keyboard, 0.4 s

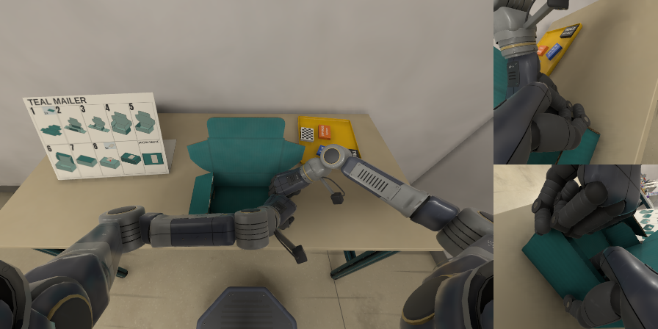R 121 614 332, -8 99 12, -97 -5 -24, 8, tips 18 39 122, 19 63 125, 4 60 125, -13 57 121, -28 61 109. L 108 583 237, 6 99 8, -65 11 -75, 0, tips 35 -65 101, 21 -42 64, 5 -40 64, -10 -37 59, -22 -37 55. Base. Head 0 52. Camera 1491, 0 79 62, 100 0 0

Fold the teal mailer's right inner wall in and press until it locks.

R> z16 thumb -2 -13 2 index 2 5 0 middle 0 6 0 ring 0 11 0 little 0 8 0 L> d2 r34
